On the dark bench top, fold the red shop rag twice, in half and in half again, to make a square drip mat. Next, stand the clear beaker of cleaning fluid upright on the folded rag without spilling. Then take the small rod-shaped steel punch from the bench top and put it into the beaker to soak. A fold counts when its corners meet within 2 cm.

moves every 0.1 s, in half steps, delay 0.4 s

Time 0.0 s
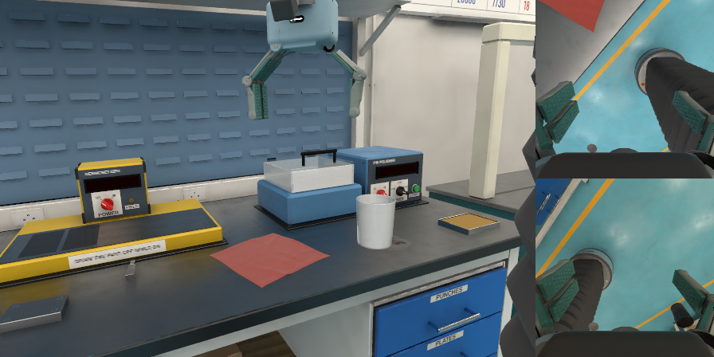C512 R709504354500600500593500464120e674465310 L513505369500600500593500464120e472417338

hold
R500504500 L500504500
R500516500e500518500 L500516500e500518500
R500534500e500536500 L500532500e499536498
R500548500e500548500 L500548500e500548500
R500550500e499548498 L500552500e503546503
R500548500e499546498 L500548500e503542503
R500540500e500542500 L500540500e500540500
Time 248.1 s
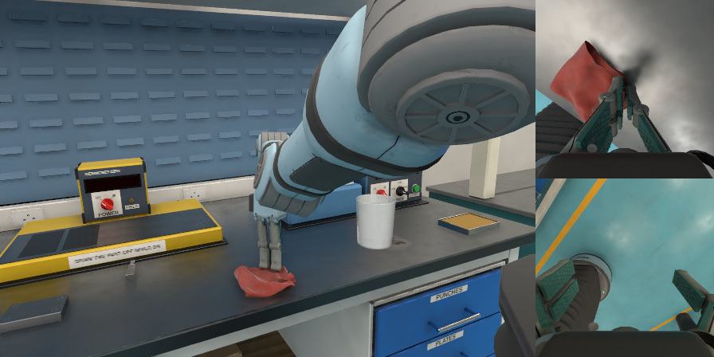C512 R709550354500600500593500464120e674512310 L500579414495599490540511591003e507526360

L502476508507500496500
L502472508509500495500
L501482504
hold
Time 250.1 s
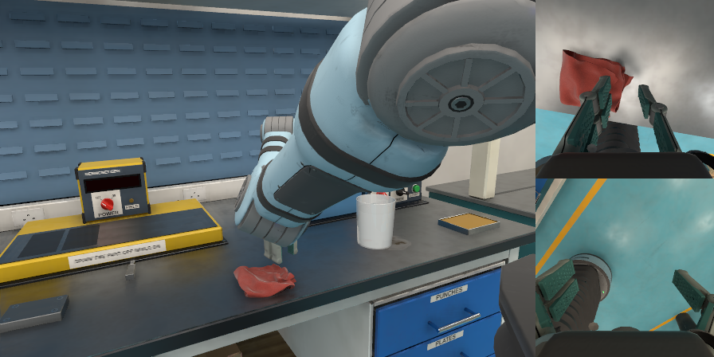C512 R709550354500600500593500464120e674512310 L506571412500600500582500558038e502532354

R500490500e500490500 L500490500e502490501
R500478500e500478500 L500478500e502478501
R500474500e500472500 L499474498e502472499
R499480498e500478500 L499480498e502478499
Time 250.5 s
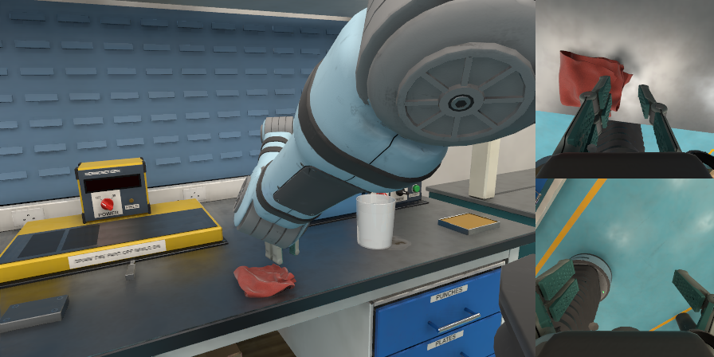C512 R709550354500600500593500464120e674512310 L506572411500600500583500555038e502532354

hold
hold
hold
hold
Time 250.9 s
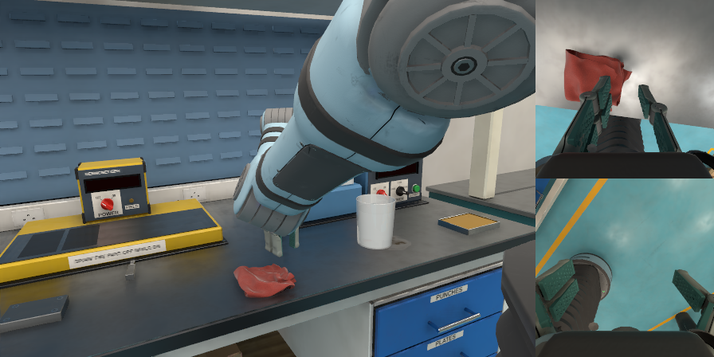C512 R709545355500600500593500464120e674507310 L506567411500600500583500555038e502528354

hold
L496510495498508507491
L493522491497516511484
L495528491496518514500
L495526491496518516490
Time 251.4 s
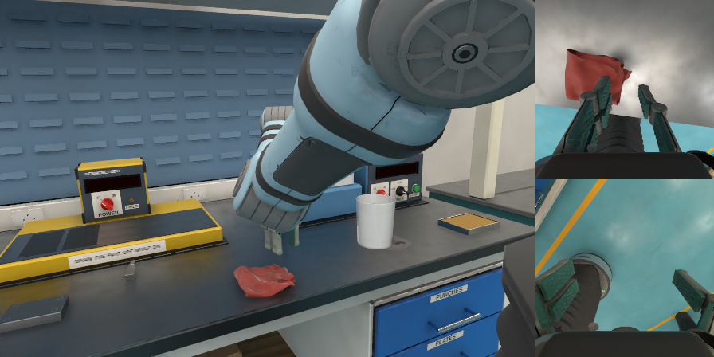C512 R709545354500600500593500464120e674507310 L506567411500600500583500555038e502527354

L495526489496518514500
L495526489496518514500
L498524494497512511500
L499522498498504507500
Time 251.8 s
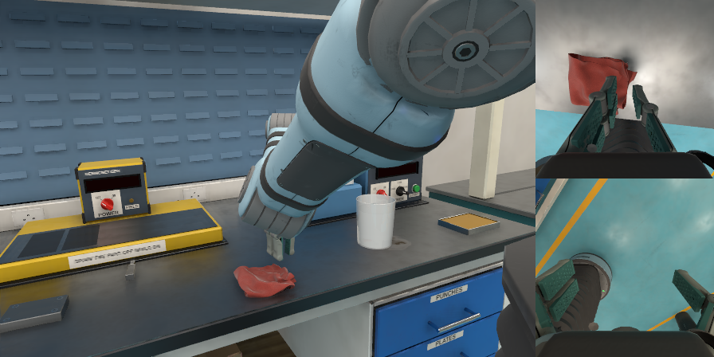C512 R709545354500600500593500464120e674507310 L505571410493600498588507547022e504529353

L500520500
L500516500
L500510500
hold
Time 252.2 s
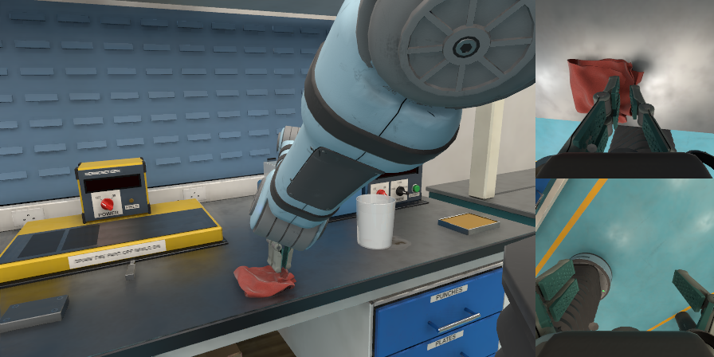C512 R709545354500600500593500464120e674507310 L504576408484599496592517536014e507533352

hold
hold
L498504499501500498500
L498504499503498495493
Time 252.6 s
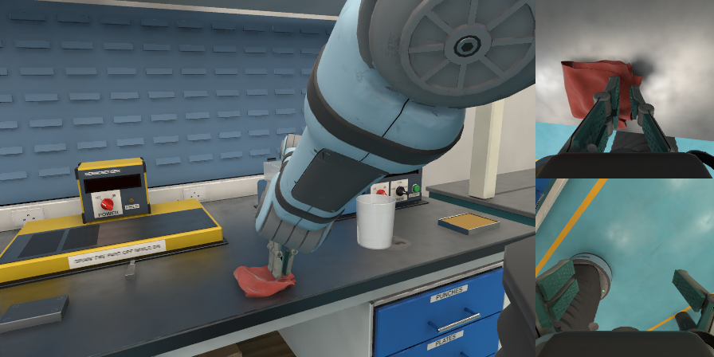C512 R709545354500600500593500464120e674507310 L505579408482598496592518536013e508533352

L502506501500498500500
L507508502496500507500
L505506503
hold
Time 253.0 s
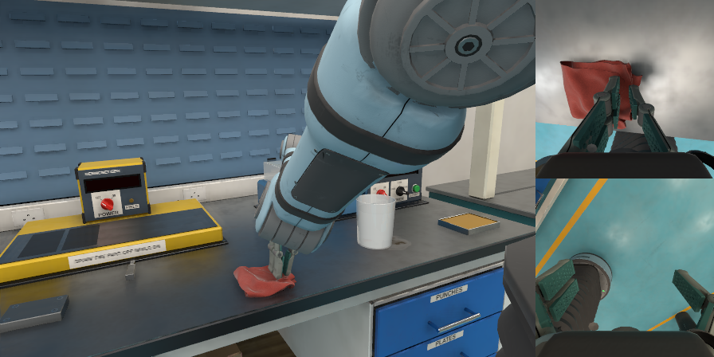C512 R709545354500600500593500464120e674507310 L505580408483598496592517536013e508533352

L502504501501500502500
hold
hold
hold
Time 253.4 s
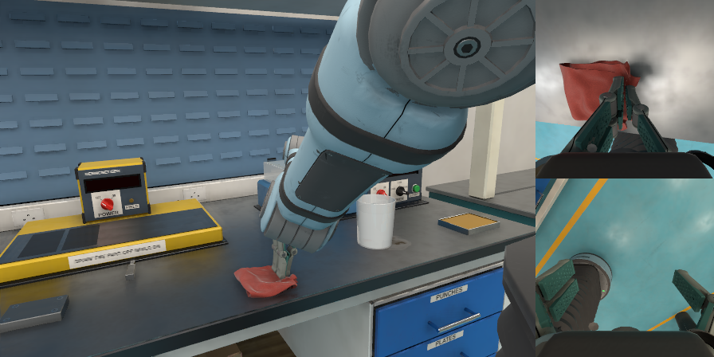C512 R709545354500600500593500464120e674507310 L505580409481598495591520536003e510533352

R501500502 L500498500
L498490501499500498510
L494484500502500493500
L493478498506498490520
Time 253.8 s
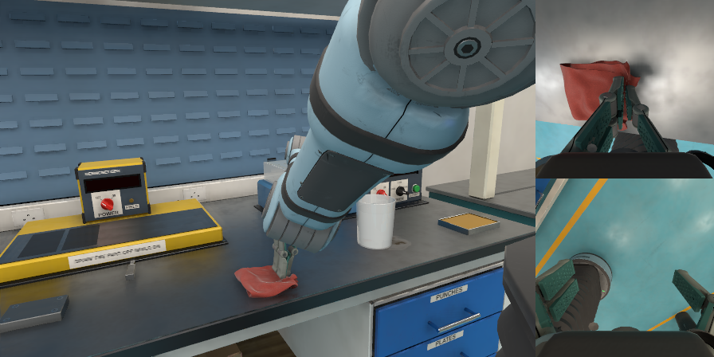C512 R709545354500600500593500464120e674507310 L506580409480598495591520536003e510533352

L497480503505488488500
L503484510503478487514
L508484514503474487500
L510486514504474486514
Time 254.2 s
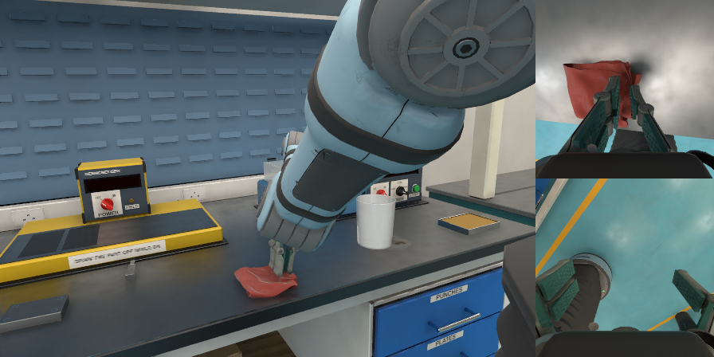C512 R709545355500600500593500464120e674506310 L505577409483598497592517536015e509533352

L508486514504474486500
L506486513505476488500
L504490507504486493500
hold
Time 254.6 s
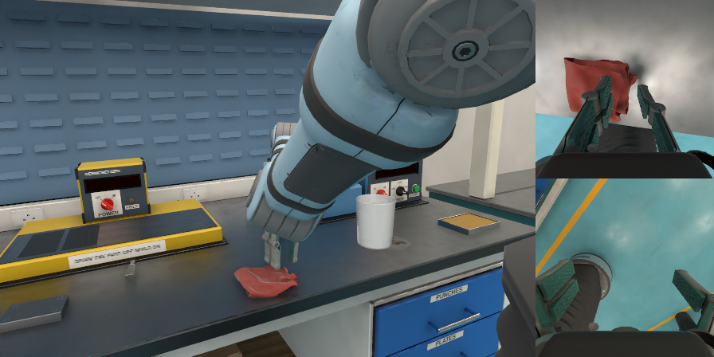C512 R709545354500600500593500464120e674506310 L506574411493600497586508551037e506530353

hold
hold
L497502503500516500500
L495502505500530500497
